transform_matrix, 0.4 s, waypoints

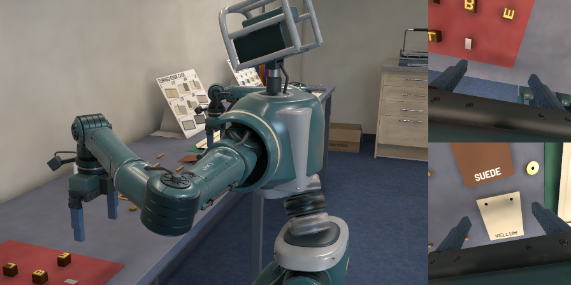R 355 -459 60, -1 0 -100, -3 -100 0, 109. L 311 387 115, 0 0 -100, -2 -100 0, 109. Base. Camera -267 1193 557, 35 -90 -26, -93 -36 0
right matrix: 1.000 -0.029 -0.013 0.355 -0.029 -1.000 -0.002 -0.459 -0.012 0.002 -1.000 0.060; gripper: 0.109
left matrix: 1.000 -0.023 0.004 0.311 -0.023 -1.000 0.001 0.387 0.004 -0.001 -1.000 0.115; gripper: 0.109
base: 0.000 0.000 0.000

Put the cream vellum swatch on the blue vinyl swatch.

right matrix: 0.999 -0.037 -0.013 0.354 -0.037 -0.999 -0.003 -0.459 -0.013 0.004 -1.000 0.052; gripper: 0.100
left matrix: 1.000 -0.023 0.004 0.311 -0.023 -1.000 0.001 0.388 0.004 -0.001 -1.000 0.115
